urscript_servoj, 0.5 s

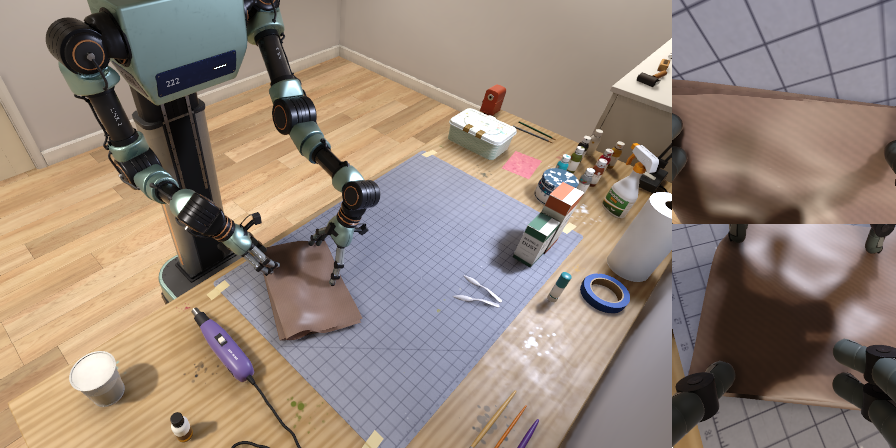R joints -1 -6 105 26 -87 19, 475 -90 58, 28 52 -81, 94 -33 11, 61, tips 0 -39 145, 12 38 147, -12 38 147. L joints 40 -12 43 11 -93 165, 557 39 19, -19 -32 -93, 91 -40 -5, 125, tips 0 72 145, 12 -70 147, -12 -70 147. Torso joints 731. Camera 1114 -515 916, -49 52 -70, 70 71 4
servoj([-0.0108, -0.0988, 1.8363, 0.4541, -1.5191, 0.3319]) # right
rq_move(133) # right
set_thumb([0.000, -0.039, 0.145]) # right
set_index([0.012, 0.038, 0.147]) # right
set_middle([-0.012, 0.038, 0.147]) # right
servoj([0.6997, -0.2162, 0.7581, 0.1925, -1.6149, 2.8831]) # left
rq_move(3) # left
set_thumb([0.000, 0.072, 0.145]) # left
set_index([0.012, -0.070, 0.147]) # left
set_middle([-0.012, -0.070, 0.147]) # left
set_torso([0.731])

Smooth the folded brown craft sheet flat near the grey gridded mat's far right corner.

servoj([-0.0216, -0.0961, 1.8386, 0.4697, -1.5072, 0.3288]) # right
servoj([0.7057, -0.2154, 0.7387, 0.1939, -1.6037, 2.8832]) # left
rq_move(9) # left
set_thumb([0.000, 0.071, 0.146]) # left
set_index([0.012, -0.066, 0.148]) # left
set_middle([-0.012, -0.070, 0.146]) # left
